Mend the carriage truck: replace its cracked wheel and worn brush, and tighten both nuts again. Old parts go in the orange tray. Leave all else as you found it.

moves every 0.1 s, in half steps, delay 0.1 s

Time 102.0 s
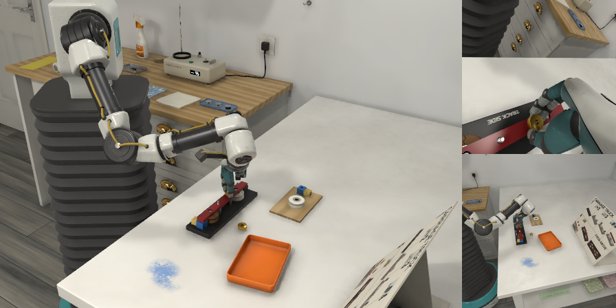C528 R499695555499600500485500599018t514529624i524562625m506562625r490543556l478542551e429653545

Rt500497500i499504500m500503500
Rt500496500i499505500m500505500
Rt501491500i500511500m500511499r500498504l500498504
Rt501493500i500508500r500499504l500499503
Rt501496500m500505500r500498507l501498506
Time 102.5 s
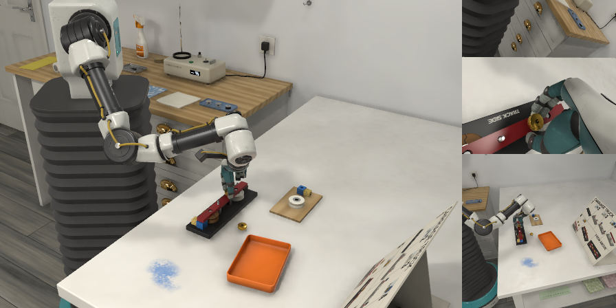C528 R499695555499600500485500599037t514521624i524573625m506573625r490541559l478540553e429653545

Rr500500504l501500503
Rr500500503l500500503
Rr500500502l500500502
Rr500499503
R499498501499504499500r500500502
R499498501499528499500r500500501l501500501
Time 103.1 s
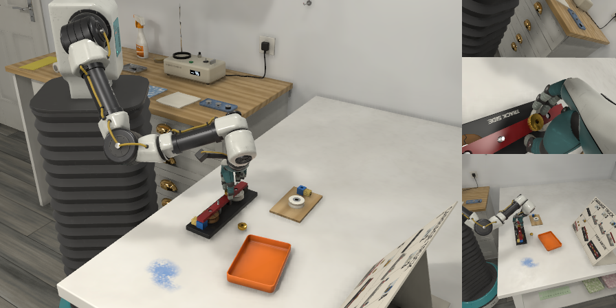C528 R499695555499600500485500599039t515520624i524574625m506574625r490540565l478540558e429653545

R499496501500554500500
R497496500500570500500
R497496500501576499500
R499496501501576499500l500499501
R500496503501576499500
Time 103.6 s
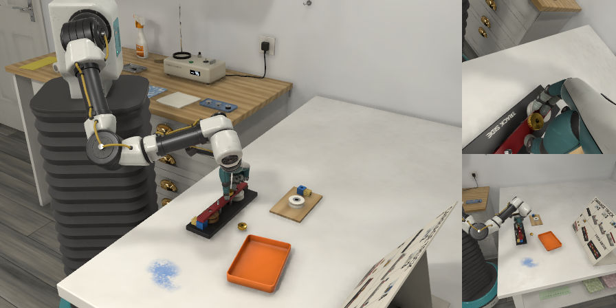C528 R499695554499600500533500594039t515520624i524574625m506574625r490541566l479540559e414651534

R499498504499576499500
R499498504499576499500
R500496503500576500500
R500496503500576500500
R500498503500576500500
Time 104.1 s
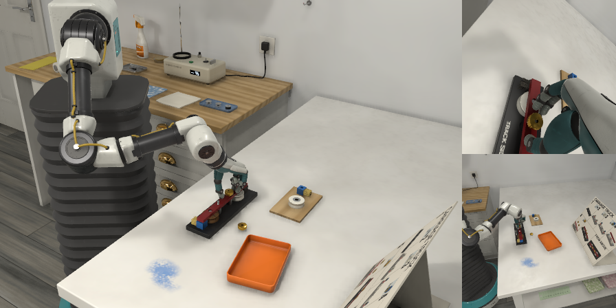C528 R499694555499600500582500557039t515520624i524574625m506574625r490541566l479539560e401653533

R500500503499576499500
R500500503500576500500
R500500503500576500500
R500498503499574501500
R500498503499576501500
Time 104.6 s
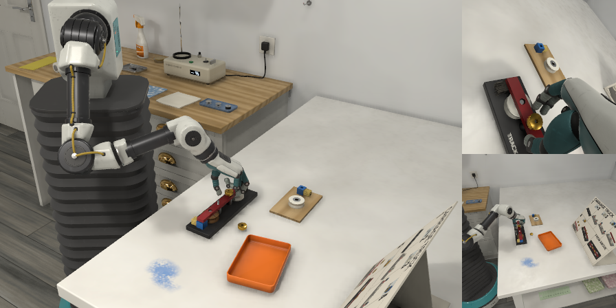C528 R499695555500600501600500498039t515520624i524574625m506574625r490541566l479539560e397665552

R500498503499576501500
R500498503499576501500
R500500503497576503500
R501500501497576503500
R500500503499576501500
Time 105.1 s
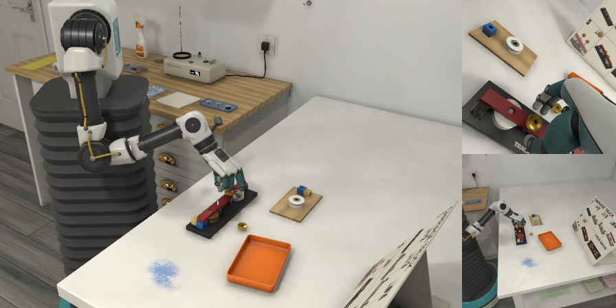C528 R499694554501600501579500439039t515520624i524574625m506574625r490541566l479539560e405673576

R500498503499576501500
R500498503500576503500
R500498503500576503500
R500498503500576503500
R500498506499570501500
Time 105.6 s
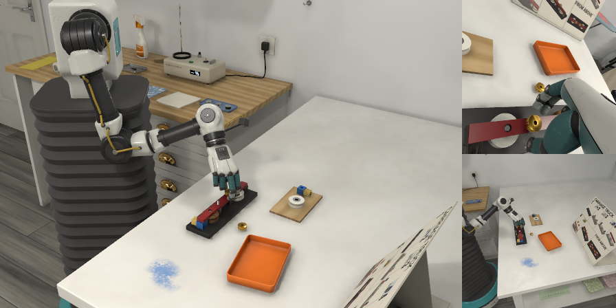C528 R499695554501600500528500404039t515520624i524574625m506574625r490541566l479539560e418672588

R501496504500548500500
hold
hold
R496498501
hold
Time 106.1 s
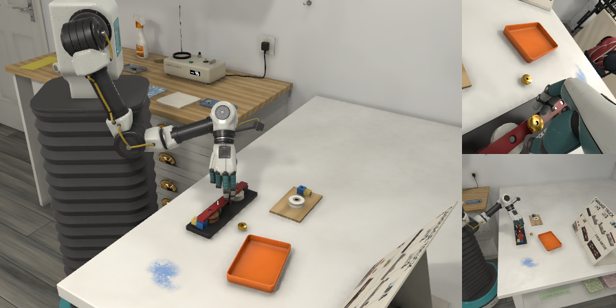C528 R499694555500600500501500400039t515520624i524574625m506574625r490541566l479539560e423670590

Rt500504500i500496500m500495500
hold
Rt500504500i500496500m500495500
Rt500504500i500496500m500495500
Ri500496500m500495500
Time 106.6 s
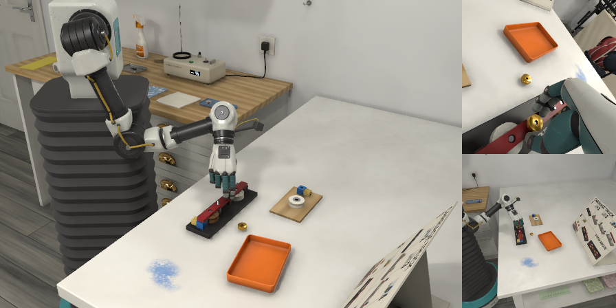C528 R499695555500600500501500400030t515524624i524569625m506568625r490541566l479539560e423670590

Rt500503500i500496500m500495500
Rt500503500i500496500m500495500
Rt500501500i500496500m500495500
Rt500499500i500496500m500499500
Rt500501500i500500499m500498499
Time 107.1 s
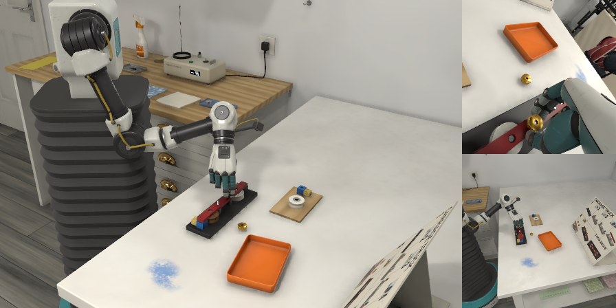C528 R499695555500600500501500400022t515526624i524563625m506562626r490541566l479539560e423670590

Rt501510498i499497499m500495498r500500499l500501499
Rt502518495i499494498m500492496r500500497l501500497
Rt502519494i499492498m499491496l501500497
Rt502519495i499492498m499490496r500500497l501500497
R501496501500492500500t502518495i499491498r500500497l500500497
R501496501500476500500m500490496
R499498501500464500500t502519494i498491497r500501497l500500498
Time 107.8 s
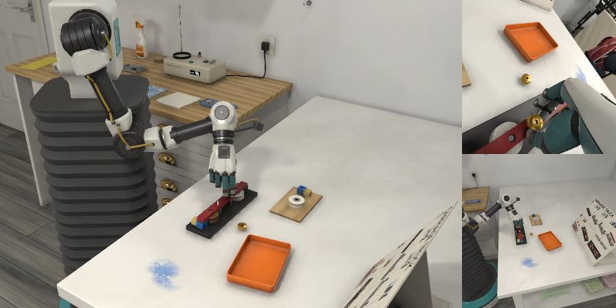C528 R499695555500600500504500400018t515529624i524562625m506561625r490540561l479539555e422671590

R499496501500458500500t501516496i499494498m500491497l500501498
R499496501500458500500t500514496m500493497r500501497l500501498
R500496503500456500500l500501498
R500498503499456499500r500501498
R500498503499456499500t499514496l500501499
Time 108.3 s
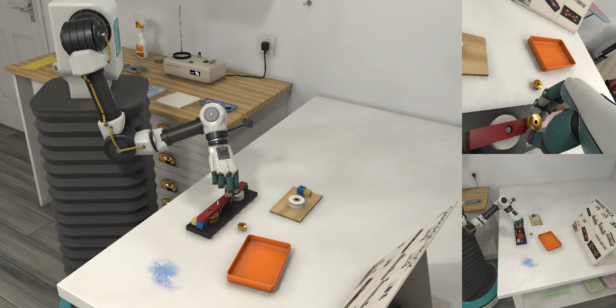C528 R499695555500600500538501408018t516529624i524562625m506561625r490541557l479540552e414673586

R500496503500458500500
R499496501500458500500
R499496501500458500500
R499498501500456500500
R499498501500458500500t499516495i498493497m500492496r500501499l500501499
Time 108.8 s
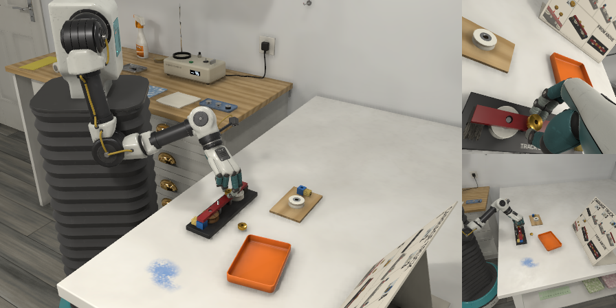C528 R499695555500600500568500427018t516529624i524562625m506561625r490542557l478541551e406673579

R499498501501458499500t499514496i498494498m500493497
R499496501501458499500t499516495i498493498m500492497
R499496501500456500500t499518494i499491497m500491496
R500496503500456500500t499520494i499490497m499490496
R500496503500458500500
